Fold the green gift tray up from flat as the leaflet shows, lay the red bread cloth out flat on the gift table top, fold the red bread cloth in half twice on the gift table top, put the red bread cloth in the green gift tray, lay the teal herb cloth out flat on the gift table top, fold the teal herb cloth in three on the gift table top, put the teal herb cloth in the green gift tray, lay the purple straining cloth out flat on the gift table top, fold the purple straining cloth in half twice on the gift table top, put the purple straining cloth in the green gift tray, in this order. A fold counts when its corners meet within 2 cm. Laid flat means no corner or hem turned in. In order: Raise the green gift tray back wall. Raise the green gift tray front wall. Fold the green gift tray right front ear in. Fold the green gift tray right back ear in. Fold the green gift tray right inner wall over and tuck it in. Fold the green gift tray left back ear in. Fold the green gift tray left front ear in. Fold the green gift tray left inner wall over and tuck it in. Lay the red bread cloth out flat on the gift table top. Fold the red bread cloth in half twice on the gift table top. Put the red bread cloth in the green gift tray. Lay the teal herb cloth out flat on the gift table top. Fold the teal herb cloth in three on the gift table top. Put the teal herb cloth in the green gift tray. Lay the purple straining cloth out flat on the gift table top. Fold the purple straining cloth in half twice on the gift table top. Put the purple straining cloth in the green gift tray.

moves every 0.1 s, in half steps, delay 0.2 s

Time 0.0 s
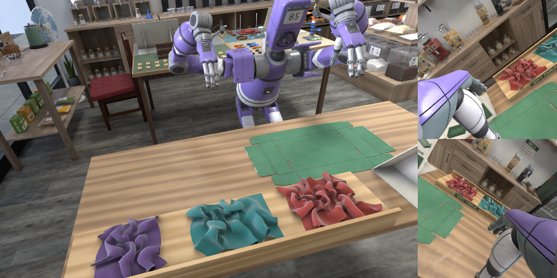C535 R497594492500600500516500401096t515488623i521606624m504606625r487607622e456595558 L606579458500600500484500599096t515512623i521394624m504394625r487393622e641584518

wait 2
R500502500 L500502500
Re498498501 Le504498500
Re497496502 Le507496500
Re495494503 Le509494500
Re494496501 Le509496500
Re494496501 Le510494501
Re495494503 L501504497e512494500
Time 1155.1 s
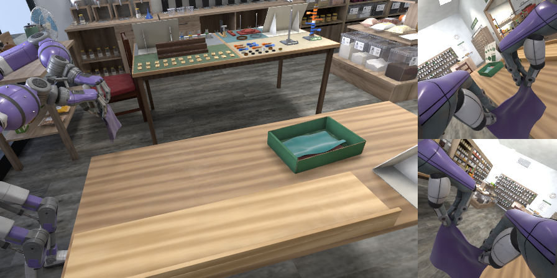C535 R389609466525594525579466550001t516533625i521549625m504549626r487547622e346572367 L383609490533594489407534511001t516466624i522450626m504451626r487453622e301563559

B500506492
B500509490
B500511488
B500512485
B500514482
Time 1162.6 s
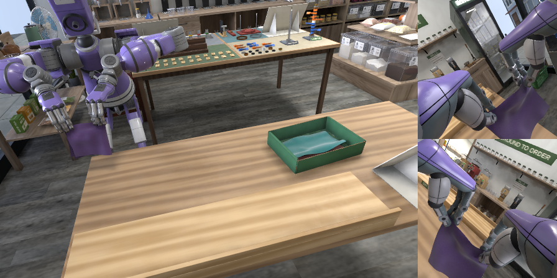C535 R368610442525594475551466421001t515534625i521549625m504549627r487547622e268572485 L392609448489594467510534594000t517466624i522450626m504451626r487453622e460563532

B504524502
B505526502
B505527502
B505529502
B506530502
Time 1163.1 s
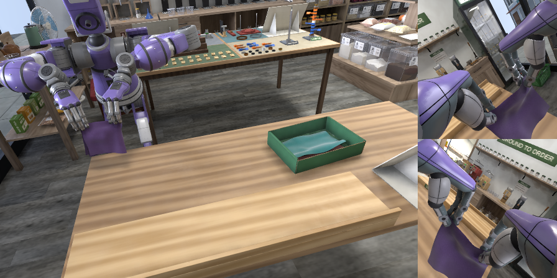C535 R383609444525594476551466421001t515534625i521549625m504549627r487547622e282572485 L407609450489594467509534594000t517466624i522450626m504451626r487453622e474563533

B506531502
B506532502
B506533502
B507535502
B507536502
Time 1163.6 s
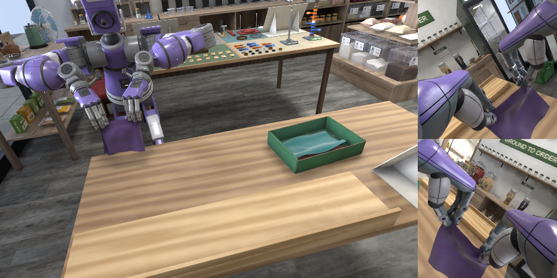C535 R401610445525594476552466422001t515534625i521549625m504549627r487547622e299572485 L425609451490594467508534594000t517466624i522450626m504451626r487453622e490563535

B507536502
B507537503
B507538503
B507538502
B507539502
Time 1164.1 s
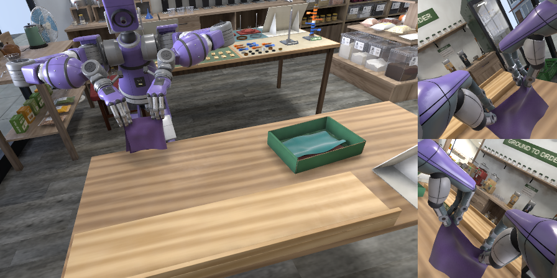C535 R423609446526594476553466422001t515534625i521549625m504549627r487547622e320572486 L446609453490594467507534594000t517466624i522450626m504451626r487453622e511563537

B507540503
B507540503
B508541503
B508541503
B508541503
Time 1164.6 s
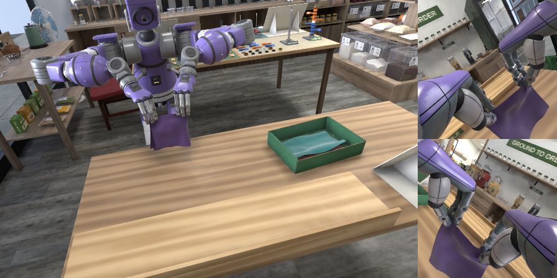C535 R443609448526594476554466423001t515534625i521549625m504549627r487547622e342572487 L467609455490594467507534594000t517466624i522450626m504451626r487453622e532563540

B508541502
B508541502
B507541503
B507542503
B508542503
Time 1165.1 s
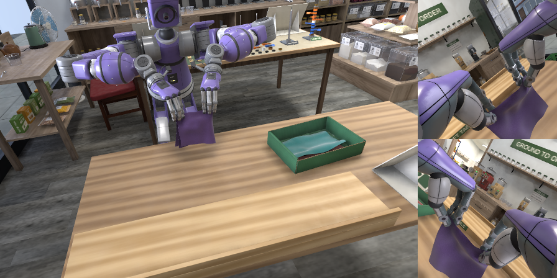C535 R469609450526594477554466423001t515534625i521549625m504549627r487547622e365572488 L493609457491594467506534594000t517466624i522450626m504451626r487453622e555563543

B508542503
B508542503
B508540502
R498500501 B508540502
B507540503
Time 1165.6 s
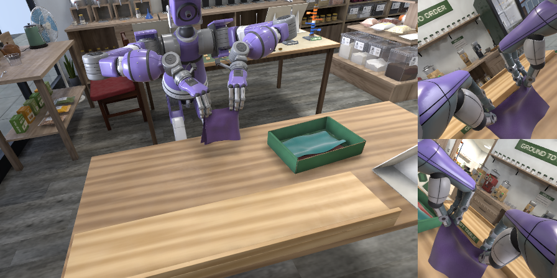C535 R492610453526594477555466424001t515534625i521549625m504549627r487547622e389572489 L515609460491594467505534594000t517466624i522450626m504451626r487453622e579563547

B507539503
B507538502
B507537502
B507536502
B507536503
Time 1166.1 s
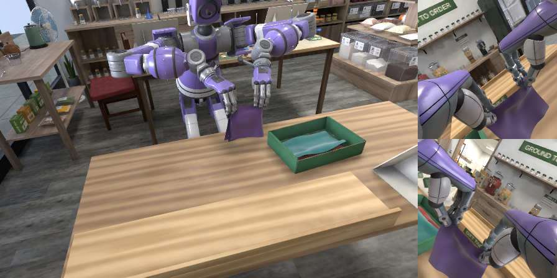C535 R516610456526594477556466424001t515534625i521549625m504549627r487547622e412572491 L540609463491594466504534594000t517466624i522450626m504451626r487453622e601563550

B506535503
B506535502
B506533502
B506532502
B506532502
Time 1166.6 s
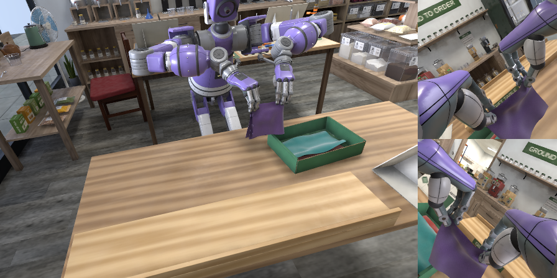C535 R535610458527594477556466425001t515534625i521549625m504549627r487547622e432572493 L558609465491594466503534594000t517466624i522450626m504451626r487453622e620563553

B506530502
B506528502
B505527502
B505526502
B504524502
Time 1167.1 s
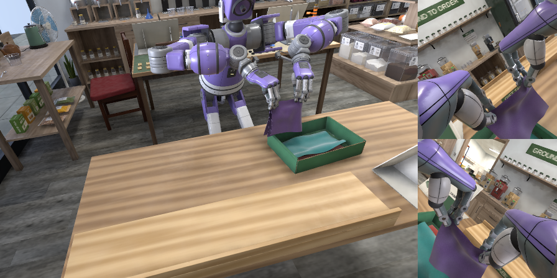C535 R554610460527594477557466425001t515534625i521549625m504549627r487547622e450572494 L577609468492594466502534594000t517466624i522450626m504451626r487453622e637563556

B504523501
B504522501
B504520501
B504518501
B503517501
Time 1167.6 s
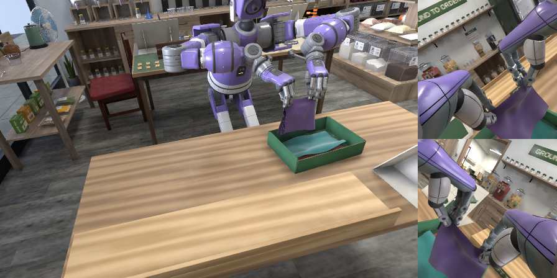C535 R568610462527594478558466426001t515534625i521549625m504549627r487547622e463572495 L591609470492594466502534594000t517466624i522450626m504451626r487453622e651563559

B503515501
B502513501
B502512501
B502510501
B502508501
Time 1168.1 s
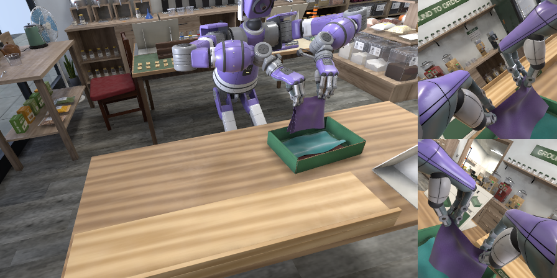C535 R576610463527594478558466426001t515534625i521549625m504549627r487547622e472572496 L599609471492594466501534594000t517466624i522450626m504451626r487453622e660563560

B501506500
B501505500
hold
hold
hold
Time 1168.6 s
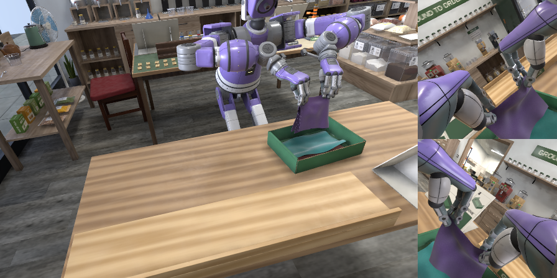C535 R580610464527594478558466426001t515534625i521549625m504549627r487547622e477572497 L603609472492594466501534594000t517466624i522450626m504451626r487453622e664563561

hold
hold
hold
hold
hold
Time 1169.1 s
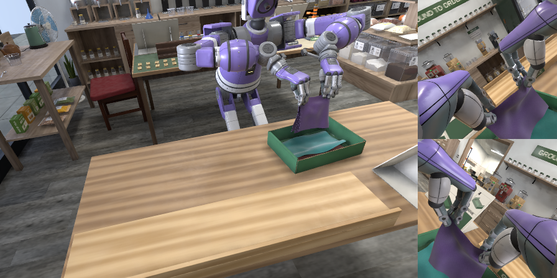C535 R580610464527594478558466426001t515534625i521549625m504549627r487547622e477572497 L603609472492594466501534594000t517466624i522450626m504451626r487453622e664563561

hold
hold
hold
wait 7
R509502483 L510500481
R519504464 L518502462
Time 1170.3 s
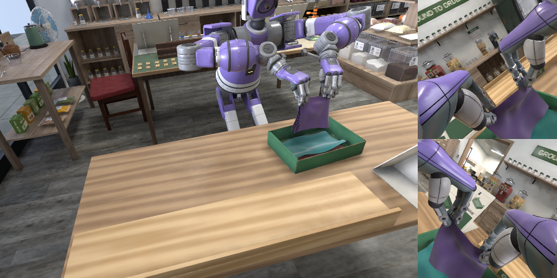C535 R580610464527594478558466426001t515534625i521549625m504549627r487547622e477572497 L603609472492594466501534594000t517466624i522450626m504451626r487453622e664563561

R523504455501500502500t501513497 L523502455502502499500
R523504455 L524502454
R519502457501500502500 L523500455t499489497
R519504457t501515495i500493497m500494497e527496491 L521502456501500502500t499490498e487494482
R516512463503500501500t501513496i500494498e524498493 L518508462503500501500t499489497m501504498
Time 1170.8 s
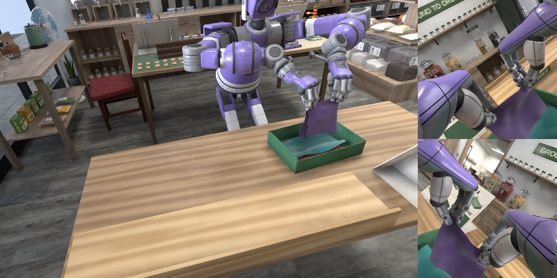C535 R585610455526594478558467426001t515534625i521549625m504550627r487547622e482573495 L608610463492594467502533594000t517466624i522450626m504451626r487453622e662564558

R511522471t501514496e516506496 L513516470t499487496i499508497m501505497
R507526473t500513496 L508522474502500499500t499488496
R508524474501500502500 L508522474t499490497i499507498m500505498
R505530481 L508530482503500501500
R504528486501500502500 L506528487
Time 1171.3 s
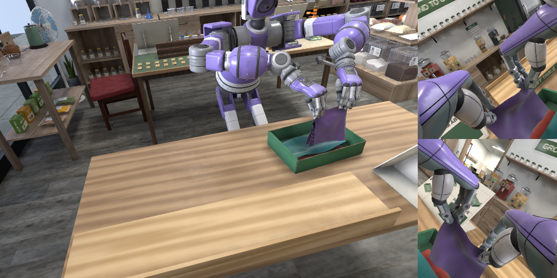C535 R588614446526595480558468425000t515534625i522549625m503549627r487547622e488573493 L611612453492595469502531595000t517465625i522449626m504450626r487453622e659564553

R503530489 L504530491502500499500
R503530489501500502500 L504528491502500499500t499489497
R499526498 L500524500
R496520509501500502500 L497520511503500501500t499488497i499507498
R495514515501500502500 L496516516t499489497
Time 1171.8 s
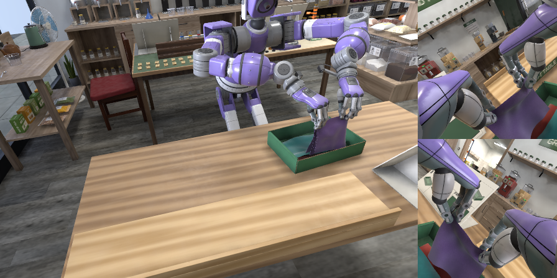C535 R590623442524595482559471425000t515534625i522549625m503549627r487547622e491577492 L613621450492595471502529596000t517466625i522450625m504451627r487453622e657568550

R496516516 L494518517502500499500
R494518517504500502500 L494520517504500500500t499489497
R495520519 L493522520504500500500
R494520522504500502500 L494522522504500500500
R493520520505500504500e496500500 L492522523504500500500
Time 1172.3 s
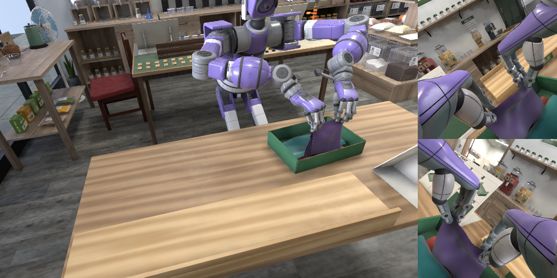C535 R588627446523596483560473425000t515534625i522549625m503549627r487547622e490580492 L611626453492596473502527596000t517465625i522450626m504451627r487453622e658571551

R493520520505500504500e497498499 L491522521504500500500e502500503
R493522520505500504500e496502500 L491522521506502499500
R493522520 L493520520504502500500
R493524520504500502500 L494526522504500500500
R495524519504500502500 L493526520504500500500
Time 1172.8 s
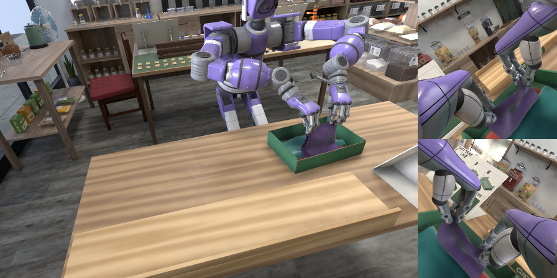C535 R587633452520597487561478424000t515534625i522549625m503549627r487547622e489581492 L609632460492597478503523597000t517465625i522450626m504450627r487453622e659572552

R495524519505500504500 L493526520507500500500
R493524520 L493526520
R495522519504498502500 L493522520504500500500
R495514512 L496514514
R498506504501500502500
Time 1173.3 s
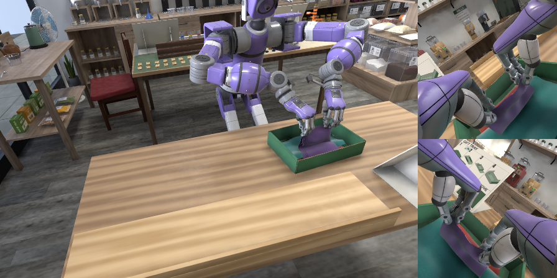C535 R585639457518598490561481423000t515534625i522549625m503549627r487547622e488584493 L608639465492598482503519598000t517465625i522450626m504450627r487453622e660575553

L500502500
hold
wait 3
L497498499
hold
hold
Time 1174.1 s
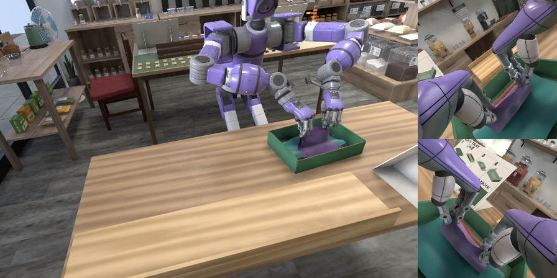C535 R584641458517598491561483423000t515534625i522549625m503549627r487547622e487584493 L607641467492598483503517598000t517465625i522450626m504450627r487453622e661576553

hold
R498506508501500502500 L498508508503500501500
R496514516504500502500 L496518516504500500500
R494520517504500502500 L495522519504502500500
R494520517504500502500 L492522518504502500500
R494520517504500502500 L494520517504500500500
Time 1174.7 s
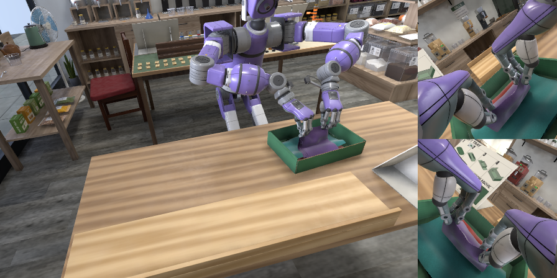C535 R584642460516598492562484423000t515534625i522549625m503549627r487547622e487585493 L606642468492598484503516599000t517465625i522450626m504450627r487453622e661577553

R494520517504498502500e500500500 L494520517504500500500
R496518516505498504500 L496520516504500500500e500500500
R497516511 L496518514504500500500
R497516511502500503500 L495516512504500500500
R495518512505500504500 L495520512506500499500
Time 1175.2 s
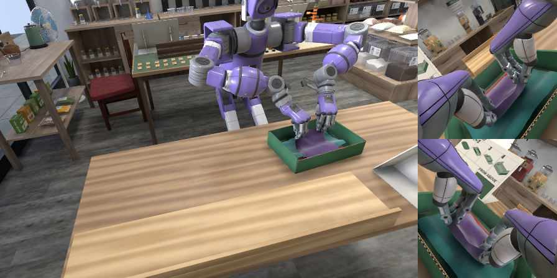C535 R582647464514599495563488423000t515534625i522549625m503549627r487547622e487586493 L605647473492599488504512599000t517465625i522450626m504450627r487453622e661579553

R497516511 L496518509506500499500
R496516509504500502500 L498516508504500500500
R498510508 L499512505
L499504503
R500500500
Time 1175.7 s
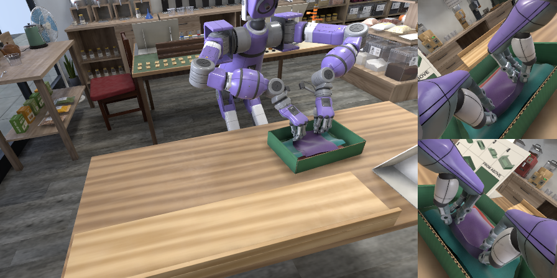C535 R581652468511599499563492423000t515534625i522549625m503549627r487547622e487588493 L604652476493599493504507600000t517465625i522450626m504450627r487453622e660580552

hold
hold
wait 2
R502500499501500502500 L499500498503502501500
R503500498502500503500t500512497i499496498m501496498r500501500 L498500497504502500500t499490497i498505498m500504497r500499500
R503500498504500502500t500505498i500504500m500504499r500508500 L498500497504500500500t498496499i499498500m500496499r500492500
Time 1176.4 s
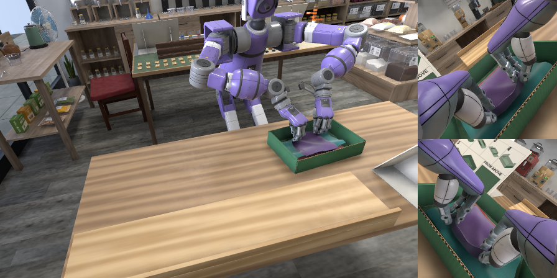C535 R581652468510599499563493423000t515534625i522549625m503549627r487547622e487588493 L603653476493600493504507600000t517465625i522450626m504450627r487453622e660580552

R502500499504500502500t500506499i500504500 L496502498504500500500t498495499i499497500
R502500499504500502500t500500499i500512501m500510499r500511500 L496500498504500500500t499502499i500491499m501490499r500492500
R503500498504500502500t500504499i500510501m500504499r500503500 L498500497504500500500t499499499i500495499m500495499
R502496499504500502500t499498499i500512498m501508499r500506500 L499496498504500500500t499505500i500491499m500492499r500493500
R500490500t499500500i500502499m500501500r500502500 L498490501t500502500i500497500m500497500r500495500
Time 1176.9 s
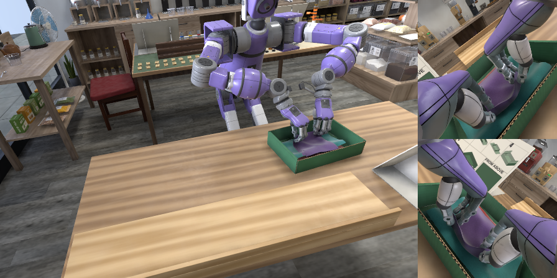C535 R582652468508600503563497422005t516536625i521555626m504557625r487557622e489587493 L603653476493600498504503600005t515464624i521444625m504443625r487444622e659579551

R501488502501500502500t500493500i500505499m500506500r500507500 L499486503t500506500i500495500m500495500r500493500
R501488502t500496500i500501500m500503500r500504500 L501486502t500503500m500498500r500496500
R501488502t500494500i500504500m500505500r500506500 L500488500502500499500t500505500i500496500m500496500r500496500
R500488500501498502500t500497500i500502500m500502500r500502500 L500488500r500497500
R498484504t500497500i500503500m500502500r500503500 L499484503
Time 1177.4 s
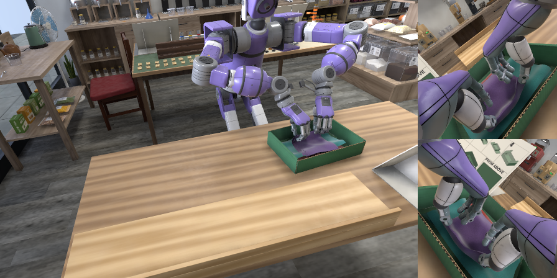C535 R582650468506600504563499422016t515532624i521563625m504563625r487563622e490585492 L603651476493600499504501600017t515469624i521437625m504437625r487436622e659577550

R497478506t500498500m500502500 L500478507t500502500i500499500m500499500
R495476507 L499476510m500499500e504478507
R494474506t500497500i500503500m500503500r500503500 L499474510t500503500i500497500m500497500r500498500
R493468504499502498500e488480502 L501466506498500501500
R492460502495502496500t500497500i500503500m500503500r500503500e484476504 L506460506496500500500t500503500i500497500m500497500r500496500
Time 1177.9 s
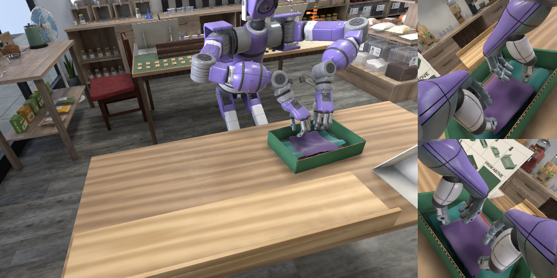C535 R581645469505600504564500423024t515528624i521566625m504566625r487567622e489583492 L602645477493600500504501600024t515473624i521434625m504434625r487434622e659574551

R491456500495500496500t500497500i500502500r500502500 L508458507494500501500i500498500m500497500
R488456500495500496500t500497500i500503500m500503500r500503500 L508456507494500501500t500503500i500497500m500497500r500497500
R484458500495500496500t500497500i500503500m500503500r500503500 L512458509496500500500t500503500i500497500m500497500r500497500
R477458499496500498500t500497500m500503500 L519458512496500500500t500503500i500497500r500497500
R474460499496500498500t500496500i500503500m500503500r500503500 L521460513496500500500t500504500i500497500m500497500r500497500
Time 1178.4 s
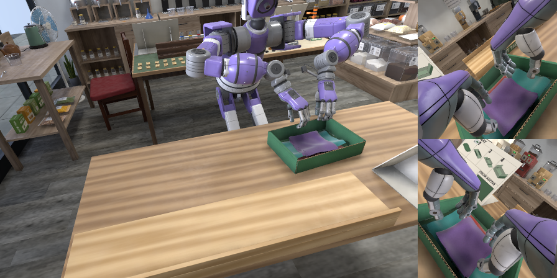C535 R579634470509600500563495422032t515523624i521571625m504571625r487571622e484578494 L604634479493600495504505600032t515477624i521429625m504429625r487429622e662569556

R476460498496500498500 L521460513496500500500i500497500m500497500r500497500
R476462498496500498500t501496500i500504500m500503500r500504500 L521460513496500500500t501504500i500497500m500496500r500497500
R477464497 L520464511496500500500
R486478499499500498500m500502500 L513478506
L504492502t500501500
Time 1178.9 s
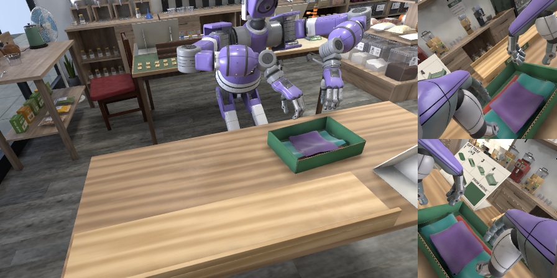C535 R573624469511599497563490423040t515519624i521575625m504574625r487575622e476574497 L609624482492599491504509599041t515481624i521425625m504425625r487425622e666565564

R499500498
Re500492500 L500500500
Le497494499
hold
hold
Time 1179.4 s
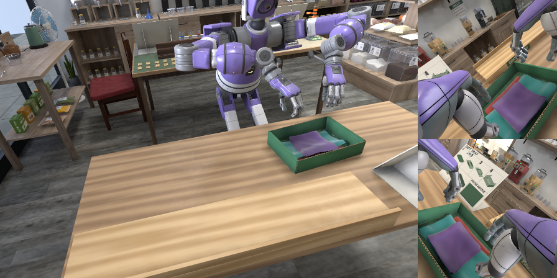C535 R571621469512599496563489423044t515517624i521577625m504576625r487577622e474572498 L611622483492599490504510599044t515483624i521424625m504423625r487424622e667565567

hold
hold
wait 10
R473496497498506501500t500495500i500504500m500505500r500504500 L503514489510490494500t500498500r500502500
R446492494494510501500t500497500i500503500m500503500r500503500 L508528477520482491500t500493500i500503500m500502500r500504500
R433490492494510501500t500492500i500508500m500508500r500508500 L505534472525480488500t500495500i500504500m500505500r500504500
